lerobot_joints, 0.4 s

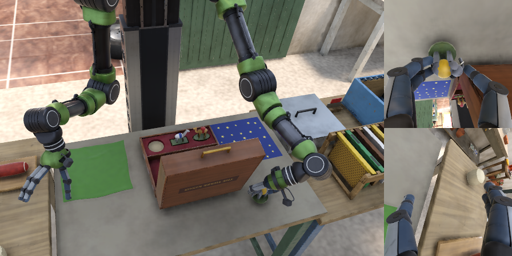R joints 38 0 117 22 -105 20, 499 -469 114, 68 -36 -64, 26 -70 66, 126, tips 0 -75 146, 12 74 147, -12 74 147. L joints 8 45 41 47 -110 94, 630 213 65, -35 -13 -93, -1 -99 15, 55, tips 0 38 145, 12 -35 146, -12 -33 147. Torso joints 637. Base. Camera 1124 -291 985, -65 28 -71, 32 94 9
{"right_j1.pos": 37.6, "right_j2.pos": -0.4, "right_j3.pos": 117.5, "right_j4.pos": 21.9, "right_j5.pos": -105.3, "right_j6.pos": 19.7, "right_grip.pos": 100, "right_thumb_x.pos": 0.0, "right_thumb_y.pos": -74.9, "right_thumb_z.pos": 145.6, "right_index_x.pos": 11.5, "right_index_y.pos": 73.7, "right_index_z.pos": 146.7, "right_middle_x.pos": -11.5, "right_middle_y.pos": 73.7, "right_middle_z.pos": 146.7, "left_j1.pos": 8.3, "left_j2.pos": 45.4, "left_j3.pos": 41.0, "left_j4.pos": 47.2, "left_j5.pos": -109.7, "left_j6.pos": 94.3, "left_grip.pos": 43, "left_thumb_x.pos": 0.0, "left_thumb_y.pos": 37.9, "left_thumb_z.pos": 145.1, "left_index_x.pos": 11.5, "left_index_y.pos": -34.5, "left_index_z.pos": 146.5, "left_middle_x.pos": -11.5, "left_middle_y.pos": -33.1, "left_middle_z.pos": 146.9, "t1.pos": 636.7, "forward.pos": 0.0, "left.pos": 0.0, "turn_left.pos": 0.0}

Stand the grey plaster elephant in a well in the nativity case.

{"right_j1.pos": 37.6, "right_j2.pos": -0.5, "right_j3.pos": 117.5, "right_j4.pos": 21.9, "right_j5.pos": -105.3, "right_j6.pos": 19.7, "right_grip.pos": 100, "right_thumb_x.pos": 0.0, "right_thumb_y.pos": -74.8, "right_thumb_z.pos": 145.6, "right_index_x.pos": 11.5, "right_index_y.pos": 73.6, "right_index_z.pos": 146.8, "right_middle_x.pos": -11.5, "right_middle_y.pos": 73.6, "right_middle_z.pos": 146.8, "left_j1.pos": 9.8, "left_j2.pos": 42.0, "left_j3.pos": 48.1, "left_j4.pos": 46.9, "left_j5.pos": -110.9, "left_j6.pos": 95.5, "left_grip.pos": 32, "left_thumb_x.pos": 0.0, "left_thumb_y.pos": 28.8, "left_thumb_z.pos": 143.6, "left_index_x.pos": 11.5, "left_index_y.pos": -26.7, "left_index_z.pos": 145.5, "left_middle_x.pos": -11.5, "left_middle_y.pos": -25.4, "left_middle_z.pos": 145.8, "t1.pos": 636.7, "forward.pos": 0.3, "left.pos": -0.1, "turn_left.pos": 0.0}
